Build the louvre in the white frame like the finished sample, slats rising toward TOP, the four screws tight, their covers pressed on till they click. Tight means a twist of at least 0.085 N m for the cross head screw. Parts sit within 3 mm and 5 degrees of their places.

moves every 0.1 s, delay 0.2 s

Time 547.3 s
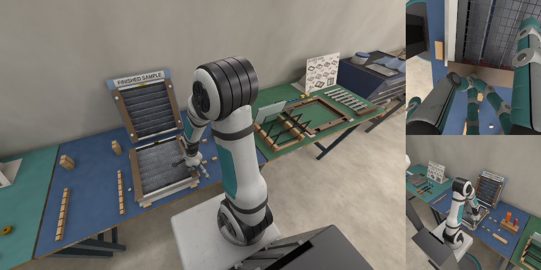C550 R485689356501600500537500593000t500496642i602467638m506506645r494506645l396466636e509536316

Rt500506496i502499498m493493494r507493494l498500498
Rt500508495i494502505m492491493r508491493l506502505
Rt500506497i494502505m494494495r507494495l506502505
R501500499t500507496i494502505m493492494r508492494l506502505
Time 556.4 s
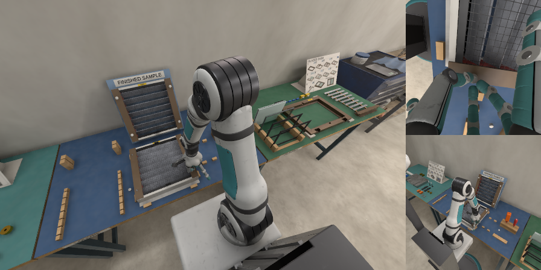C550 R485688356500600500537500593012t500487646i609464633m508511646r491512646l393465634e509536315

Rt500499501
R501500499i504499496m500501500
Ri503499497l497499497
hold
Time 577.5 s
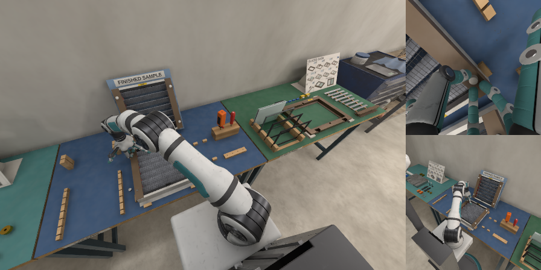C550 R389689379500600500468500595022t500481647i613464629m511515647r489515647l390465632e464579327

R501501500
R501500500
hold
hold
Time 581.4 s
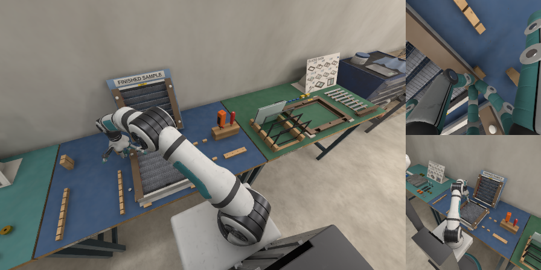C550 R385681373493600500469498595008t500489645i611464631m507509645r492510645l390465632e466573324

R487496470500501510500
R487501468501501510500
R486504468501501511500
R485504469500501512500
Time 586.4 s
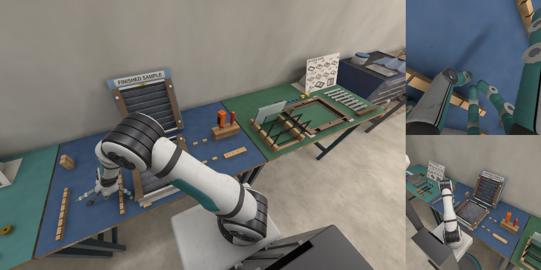C550 R374694324454589503477485596013t500486647i613463629m509512646r492512646l387464629e465559302

hold
R502499498
R504499496
R505499494
R505499494
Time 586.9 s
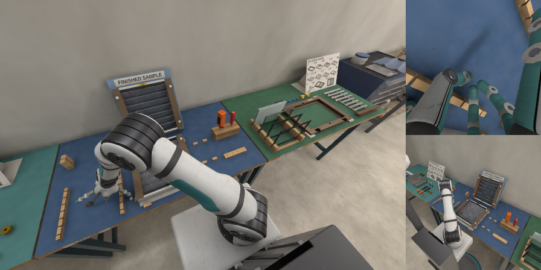C550 R374694323454589502477485596013t500486647i613463629m509512646r492512646l387464629e465559302

R505500493
R505500493
R505499493
R504498493
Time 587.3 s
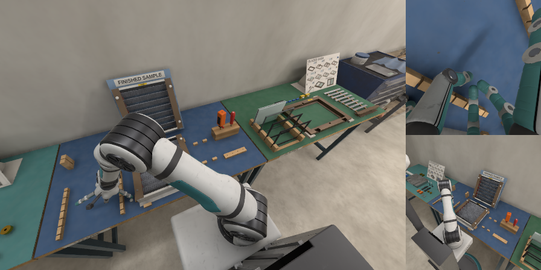C550 R375694320454589503477485596013t500486647i613463629m509512646r492512646l387464629e465558301

R504499493
R504499493
R504499494
R503499495
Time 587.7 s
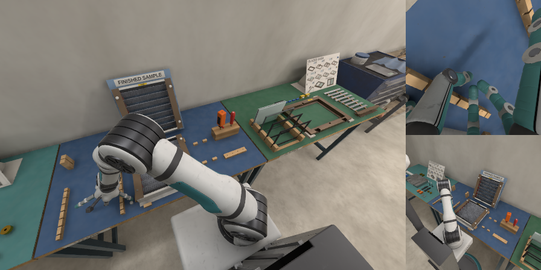C550 R376694318454589503477485596013t500486647i613463629m509512646r492512646l387464629e466557299

hold
R502499499
hold
hold
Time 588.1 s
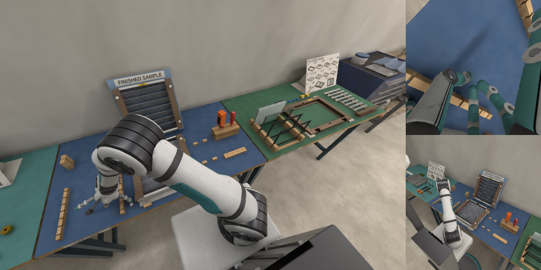C550 R377694316454589503477485596013t500486647i613463629m509512646r492512646l387464629e466556298

R500499499
R499499499
R501499498
R503499496
R504499494
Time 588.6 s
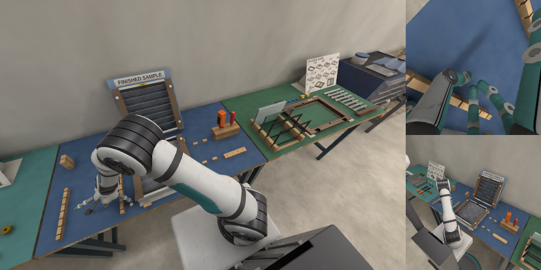C550 R377694316454589502477485596013t500486647i613463629m509512646r492512646l387464629e466557298

R505500493
R505500492
R505499492
R505499492
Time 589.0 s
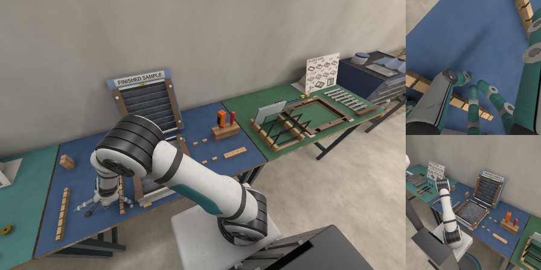C550 R378694313454589502477485596013t500486647i613463629m509512646r492512646l387464629e466556297

R505499493
R504499494
R504499494
R504500495
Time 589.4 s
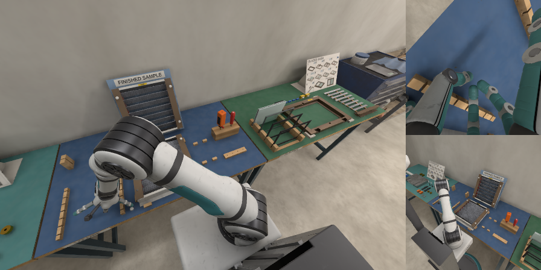C550 R379693310454589503477485596013t500486647i613463629m509512646r492512646l387464629e466555296

hold
R502499499
hold
hold
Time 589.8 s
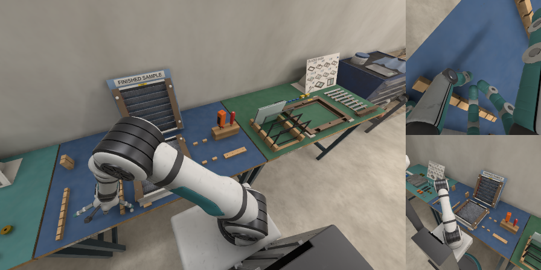C550 R380694309454589503477485596013t500486647i613463629m509512646r492512646l387464629e467555295

hold
hold
hold
R502500499
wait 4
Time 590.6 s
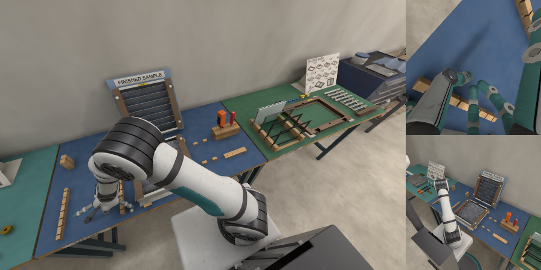C550 R380694308454589502477485596013t500486647i613463629m509512646r492512646l387464629e467555295

R502498501t500496500m502503500r498503500
R501495502t500495500m502504500r497504500
R501490502t500496500m502503500
R501485501
R503482500500502499500
R505483500499503498500
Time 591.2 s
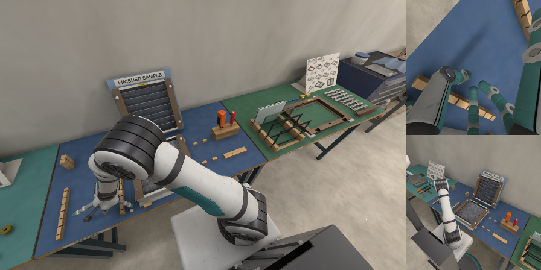C550 R379692309453588502477485596020t500481647i613463629m510515646r490515646l387464629e468554295

R509489499498506497500
R512495498497509495500
R514499497497510494500
R517499496497512493500
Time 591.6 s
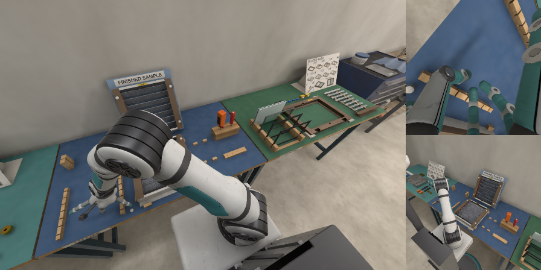C550 R381685309456590503481487597022t500481647i613463629m511515646r489516646l387464629e471550294

R519499496496514492500
R519499496496515491500
R519499496496515491500
R519500496496515491500
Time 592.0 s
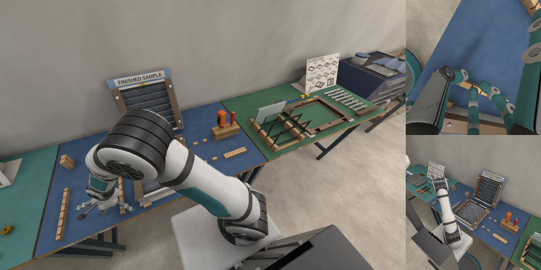C550 R388685308466594505498493600022t500481647i613463629m511515646r489516646l387464629e473548292

R520500496496515491500
R519500495496515491500
R519500494496515491500
R520500495496515491500
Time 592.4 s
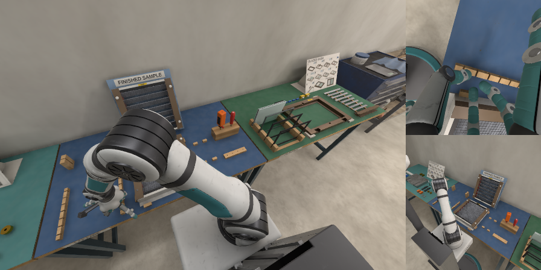C550 R396686306480598506519498598022t500481647i613463629m511515646r489516646l387464629e474547291

R520500496496514492500
R518502497496512493500
R514507498497510494500
R509513499498506496500
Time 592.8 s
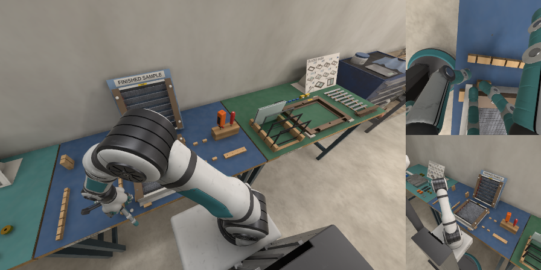C550 R404686304494600503540500592022t500481647i613463629m511515646r489516646l387464629e475546291

R504517499
R502515499
R501510499500500500500
hold
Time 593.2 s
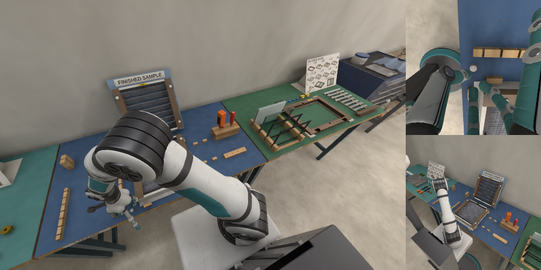C550 R408692304500600500549500587022t500481647i613463629m511515646r489516646l387464629e472549292

R501500500
R501499500
hold
R501500499
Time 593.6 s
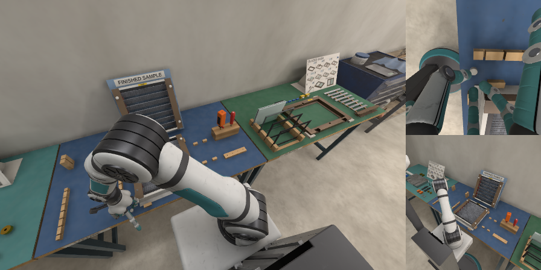C550 R408695303500600500549500587022t500481647i613463629m511515646r489516646l387464629e470551292

R501502500
R501505500
R500508500
R500510499
R500510499
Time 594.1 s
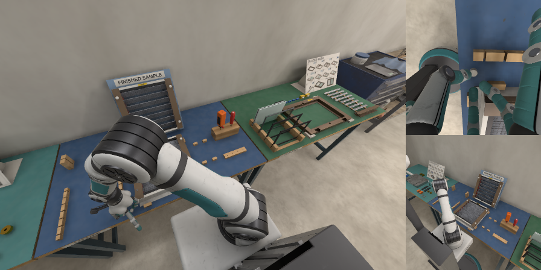C550 R408696303500600500549500587022t500481647i613463629m511515646r489516646l387464629e469552292

R501509499
R502508500
R501507500
R501505500
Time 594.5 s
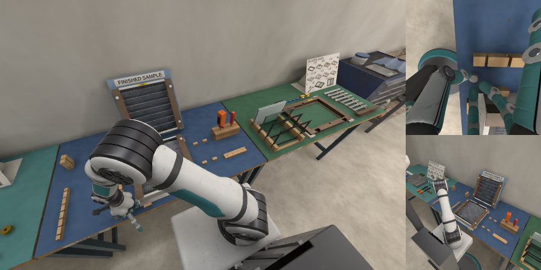C550 R408701303500600500549500587022t500481647i613463629m511515646r489516646l387464629e466554293

R501504500
hold
hold
hold
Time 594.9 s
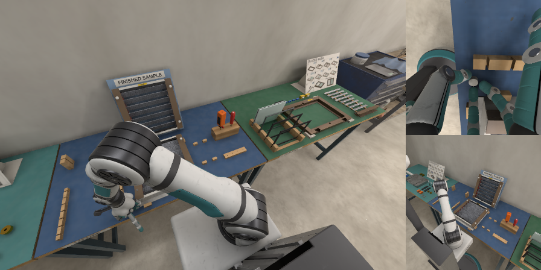C550 R408703303500600500549500587022t500481647i613463629m511515646r489516646l387464629e465556293

R502500499t500503500m499498500r501498500
Rt500504500m498497500r502496500
Rt500504500
R502500500t500503499i499500501m499498499r501499499l501500501
Rt500503499i497501503m499498499r501499499l503501503
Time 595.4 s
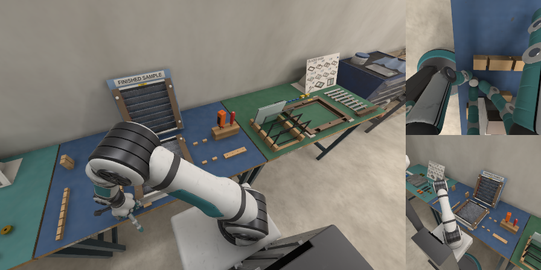C550 R408704303500600500549500587017t500484647i613463629m510513647r490514646l387464629e465556293

Ri495502504m499498499l505501504
Ri496501503l503501503
R501499500
R501498500i498501502l502501502
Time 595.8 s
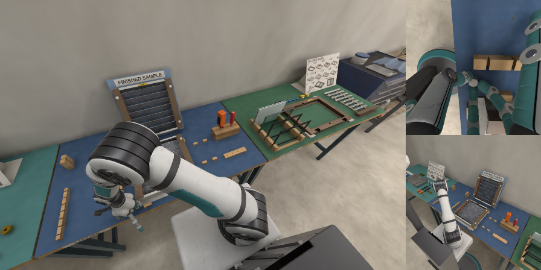C550 R408704303500600500549500587015t500485647i609465633m509512646r491513646l391465632e465556293

R501495500l501500500
R501493500i498501502
R501493499
R501493500r501499500l502501501
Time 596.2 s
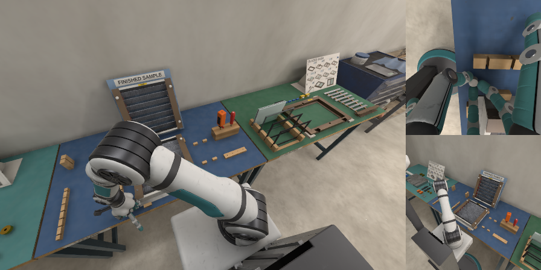C550 R408703303500600500549500587015t500486647i607465634m509512646r491513646l393465634e465556293

R501492500
R501492500
hold
hold
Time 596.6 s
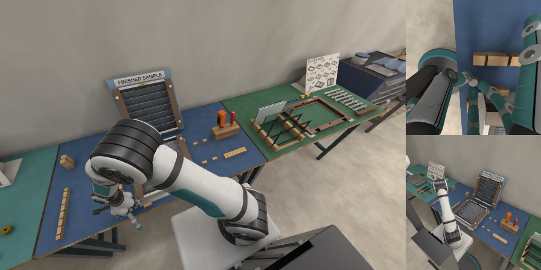C550 R408700303500600500549500587014t500486647i606466635m509512646r491513646l394466634e467554293

R501499500
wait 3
R501495499
R501489499
R501483500
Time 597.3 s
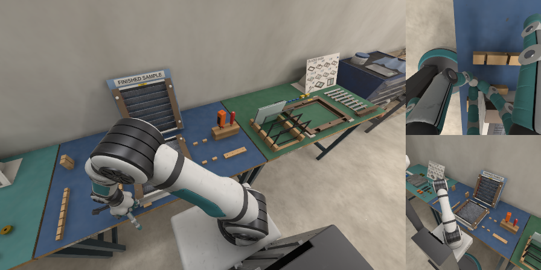C550 R408699303500600500549500587014t500486647i606466635m509512646r491513646l394466635e467554293

R501479500m498499500r502499499
R502478501500499500500
R502478503500497500500
R502480507500492500500
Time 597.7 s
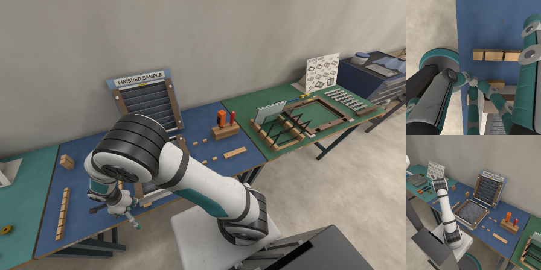C550 R408693303500600500549500587014t500486647i606466635m509512646r491513646l394466635e471550292

R503483511500488500500
R504485514500486500500
R504487515500485499500
R504490515500484500500
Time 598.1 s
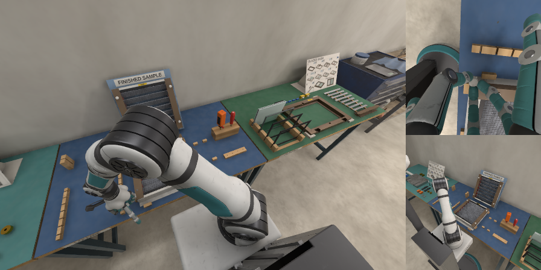C550 R408685306500600500539500592014t500486647i606466635m509513647r491513646l394466635e476546293

R505495516500483500500
R506497515500483500500
R505498515501483500500
R505498515501483500500
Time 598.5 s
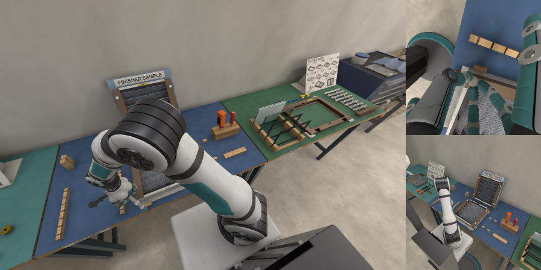C550 R410681313500600500516500599014t500486647i606466635m509513647r491513646l394466635e478544295

R505498516500482500500m499498499r501498499
R505498516500482500500
R504499515500483500500
R504499512500486500500
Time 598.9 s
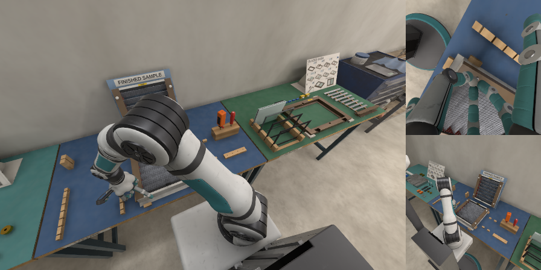C550 R412680320500600500490500600014t500486647i606466635m509513647r491513646l394466635e479544298

R503499508500490500500
R502499504
hold
hold
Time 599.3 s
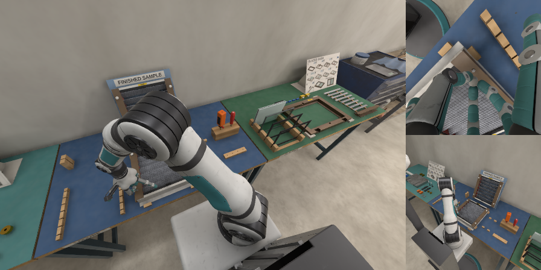C550 R413680325500600500469500595014t500485647i606466635m509512647r491512646l394466635e480545300

hold
R502501499500499500500
R502504499
R501508498
R501510498
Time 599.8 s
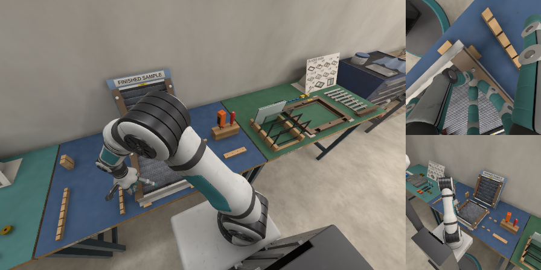C550 R413681325501600500468500595014t500485647i606466635m509512647r491512646l394466635e479545300

R501509498
R502508499
R502507499
R502507499
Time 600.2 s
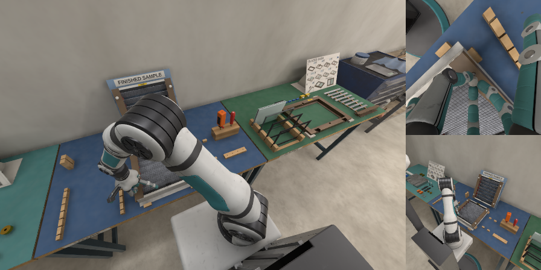C550 R413685325501600500468500595014t500485647i606466635m509512647r491512646l394466635e477547301

R501505499
R501503500
Rt500501499m499497498
hold
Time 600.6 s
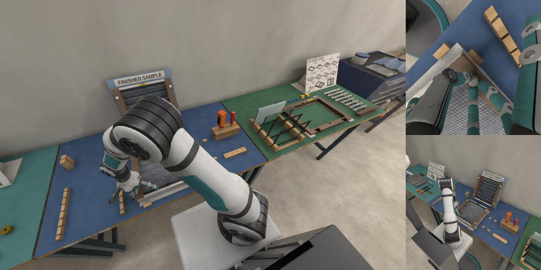C550 R413688325501600500468500595014t500485647i606466635m509512647r491512646l394466635e475548301

hold
hold
R500499499m500499499
R500500500
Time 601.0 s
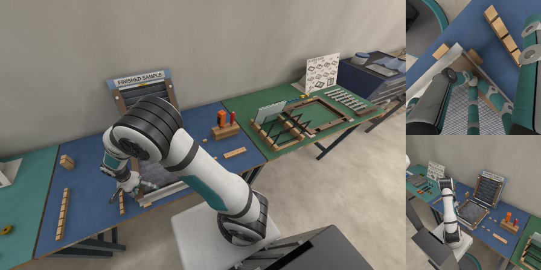C550 R413689325501600500468500595014t500485646i606466635m509511646r491512646l394466635e475548302

R500501500
R501502500
R501502499
R501502499
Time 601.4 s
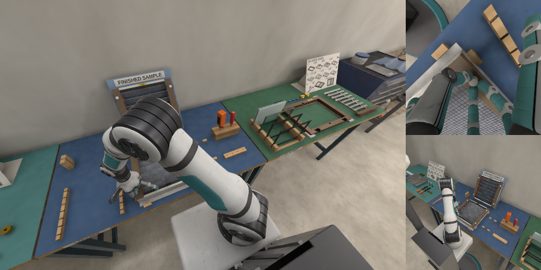C550 R412689325501600500468500595014t500485646i606466635m509512646r491512646l394466635e475549302

R501501500
hold
Rm499500500
hold
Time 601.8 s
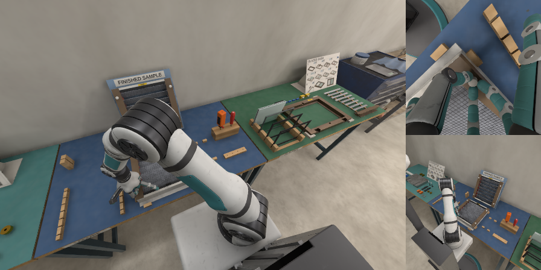C550 R412690325501600500468500595014t500485646i606466635m509511646r491512646l394466635e474549302

Rr501499499
Rt500501500r500499500
Rt500499500m501500500r500501500
hold
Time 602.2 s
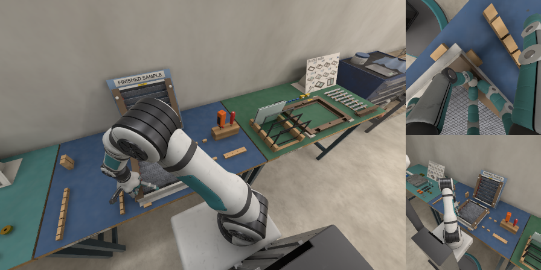C550 R412690325501600500468500595014t500485646i606466635m509512646r491513646l394466635e474550302

Rt500498500m501501500r499501500
Rm501502500r499501500
Rt500498500r499502500
Rt500498500i503499498m501502500l497499498
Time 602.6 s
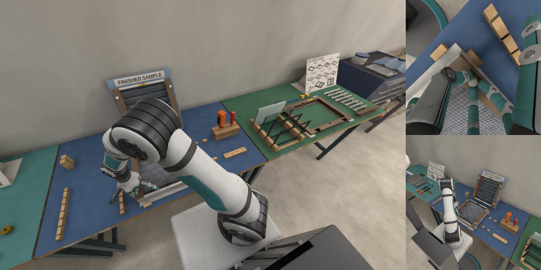C550 R412690325501600500468500595017t500484646i606466635m510512646r490514646l394466635e474550302

Rt500498500i505498496m501502500r499501500l495498497
R502498499i505498495
R502497499m500502501l496499497
R501495500i502499498l498499498
R501495500i504499496
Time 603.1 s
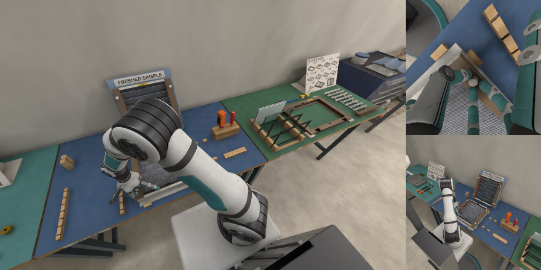C550 R413690325501600500468500595021t500481646i610464632m511514646r489515646l389464631e474549302

R501494500i504499496
R501495500i503499497l499500499
R501496500i504499496
R501498499i504499496
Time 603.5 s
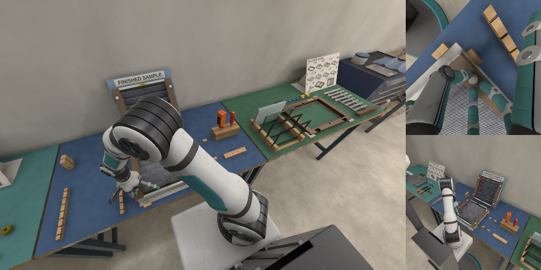C550 R413688325500600500468500595022t500481646i610464632m511516647r489515646l388463630e475549302

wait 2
Rt500501500i502499498m499498500r501499500
Rt500505500m497495500r503497500
hold
Rt500505500m497495499r503496500
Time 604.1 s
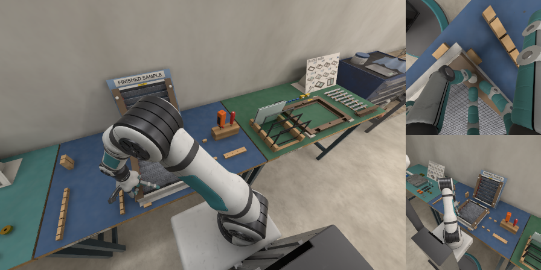C550 R412688325501600500468500595021t500481646i610464631m511515647r489515646l387464629e475548302

Rt500505500m497495499r503496500
Rt500504500r503496500
Rt500503498m498497498r502497498l501500501
Rt500510494i499500501m493492495r506492495l505501504
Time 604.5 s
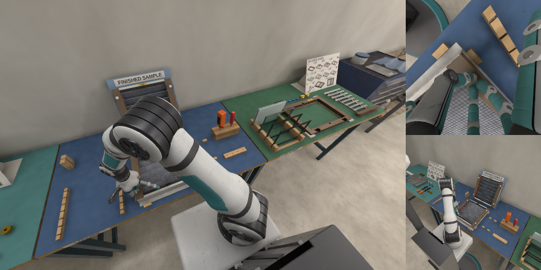C550 R412688325501600500468500595009t500488647i611464631m508510647r492511647l387464629e475548302

Rt500501499i502500498m498499499r501498499l500499500
Rt500506497i500500499m496496497r504495497l502501502
Rt500510495i498501502m493493494r508492494l505502504
Rt500513492i495502504m491491492r509490492l506502505
